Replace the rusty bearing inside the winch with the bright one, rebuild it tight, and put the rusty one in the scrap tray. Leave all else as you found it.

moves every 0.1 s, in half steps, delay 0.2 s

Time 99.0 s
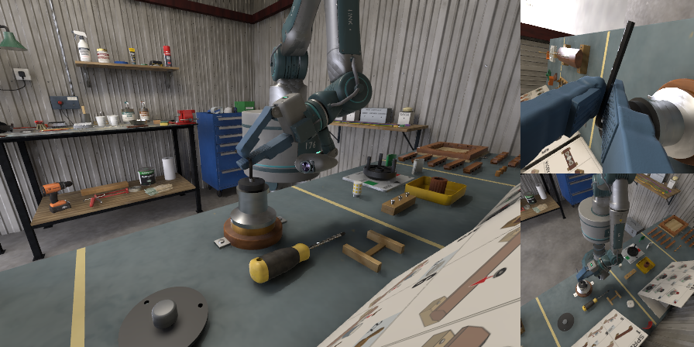C518 R488530353416545470542590514004e537413411

R507500510501534498500
R508498510500534500500
R507498508500526500500
R504498506500512500500
hold
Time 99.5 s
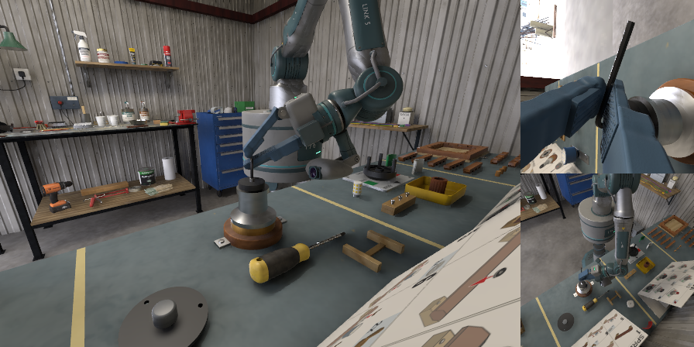C518 R490530355411545497545589501004e540420408

hold
R502498505500508500500
R506498507500520500500
R508500507500530500500
R510500507500532500500
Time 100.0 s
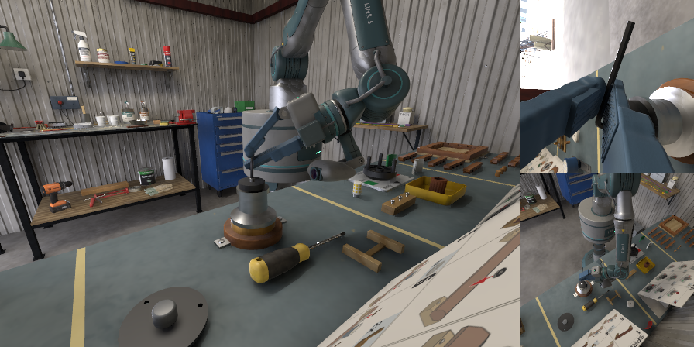C518 R491530355411545504545589498004e541422407

R511500507502532500500
R509498506502534500500
R509498505500534500500
R510498506498532500500
R510498506498532500500
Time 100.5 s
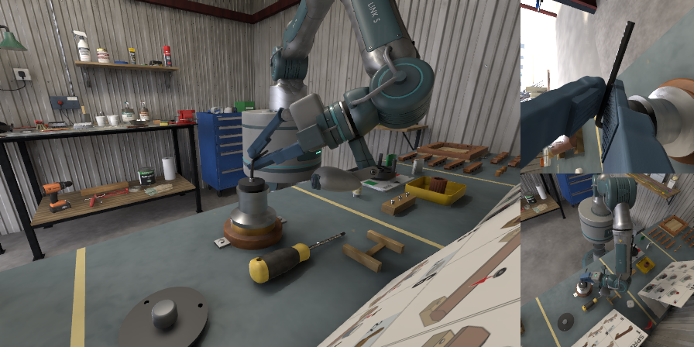C518 R493530356416544532542590485004e539432402

R512498503500534500500
R512498502500534500500
R511498502498534500500
R509498502498526501500
hold
